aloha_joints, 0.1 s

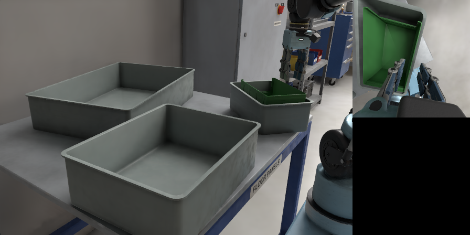R joints 46 -16 103 1 90 -4, 532 -281 173, 0 1 -100, -67 -74 -1, 42. Camera 185 920 448, 55 -75 -36, -81 -59 0
[0.810, -0.286, 1.789, 0.018, 1.563, -0.074, 0.35]

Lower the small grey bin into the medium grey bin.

[0.802, -0.280, 1.824, 0.007, 1.557, -0.066, 0.32]
